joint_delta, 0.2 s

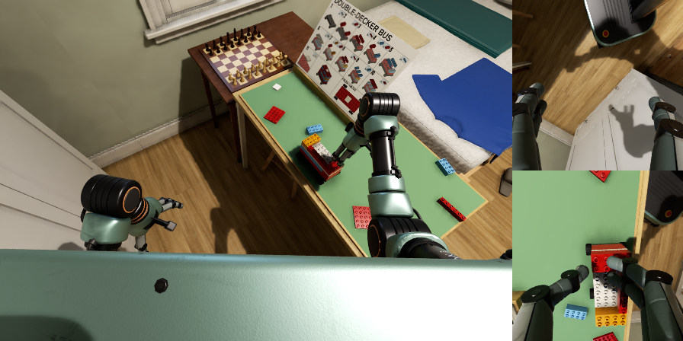R joints 20 8 84 9 -105 -125, 516 -285 148, -2 2 -100, -56 83 3, 22, tips 0 -20 145, 12 19 147, -12 19 147. L joints -26 12 141 11 -114 -11, 258 257 196, 0 0 -100, -93 36 0, 126, tips 0 75 145, 12 -74 147, -12 -74 147. Torso joints 835. Base. Camera 116 2 816, 46 1 -89, 2 -100 0

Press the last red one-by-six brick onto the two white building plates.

R457591527592518492501t500499500i500500500m500500500 L500501499500501500500 B500500500
